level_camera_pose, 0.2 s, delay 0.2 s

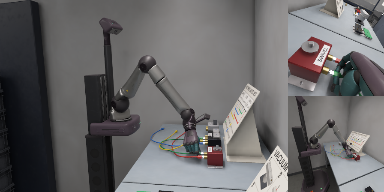R 255 486 1276, 26 95 -14, -32 -5 -95, 1, tips 16 35 105, 19 58 107, 7 46 62, -10 44 56, -22 42 51. Base. Camera 510, -1 13 99, 100 5 0
R564621569526595486468495405001t500500500i500500500m500500500r500500500l500500500 B500500500

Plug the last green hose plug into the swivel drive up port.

R568621569526595485464495407000t505521487i504481487l501500500
